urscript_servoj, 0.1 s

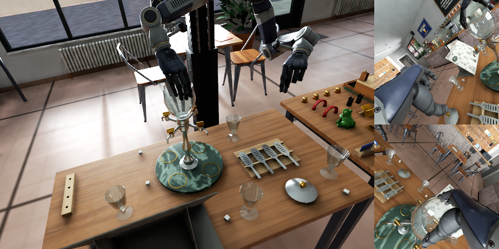R joints -35 105 99 121 -62 -83 -105, 426 -273 393, -1 0 -100, 97 24 -1, 96, tips 16 -14 122, 21 107 123, 4 106 125, -12 102 122, -28 101 104. L joints 62 23 -64 104 66 -60 -44, 501 97 331, 32 -38 -86, -56 66 -50, 48, tips 15 -4 124, 15 -89 125, 6 -43 74, -10 -40 66, -21 -39 59. Torso joints 702. Base. Camera 1110 -420 765, -78 18 -61, 30 95 -10
servoj([-0.6138, 1.8276, 1.7250, 2.1091, -1.0765, -1.4433, -1.8277]) # right
rq_move(0) # right
set_thumb([0.016, -0.014, 0.122]) # right
set_index([0.021, 0.107, 0.123]) # right
set_middle([0.004, 0.106, 0.125]) # right
set_ring([-0.012, 0.102, 0.122]) # right
set_little([-0.028, 0.101, 0.104]) # right
servoj([1.0768, 0.3991, -1.1250, 1.8131, 1.1462, -1.0448, -0.7607]) # left
rq_move(129) # left
set_thumb([0.015, -0.004, 0.124]) # left
set_index([0.015, -0.089, 0.125]) # left
set_middle([0.006, -0.043, 0.074]) # left
set_ring([-0.010, -0.040, 0.066]) # left
set_little([-0.021, -0.039, 0.059]) # left
set_torso([0.702])
set_base([0.000, 0.000, 0.0000])

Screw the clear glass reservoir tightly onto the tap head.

servoj([-0.6998, 1.7962, 1.7195, 2.1551, -1.0124, -1.3296, -1.6629]) # right
rq_move(13) # right
set_thumb([0.016, -0.003, 0.126]) # right
set_index([0.020, 0.104, 0.124]) # right
set_middle([0.004, 0.105, 0.126]) # right
set_little([-0.028, 0.102, 0.103]) # right
servoj([1.0775, 0.3961, -1.1266, 1.8091, 1.1461, -1.0424, -0.7660]) # left
set_little([-0.021, -0.039, 0.060]) # left
set_torso([0.703])
set_base([0.000, 0.000, 0.0001])
